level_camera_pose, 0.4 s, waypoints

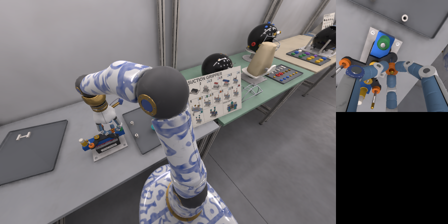R -268 499 352, 0 100 -1, 43 -1 -91, 15, tips 0 -15 146, 13 8 145, -15 8 146. Base. Head -30 47. Camera 657, 0 73 68, 100 0 0
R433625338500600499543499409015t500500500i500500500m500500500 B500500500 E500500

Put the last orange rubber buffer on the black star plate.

R433628338500600500543500409001t500505498i498498499m506496497
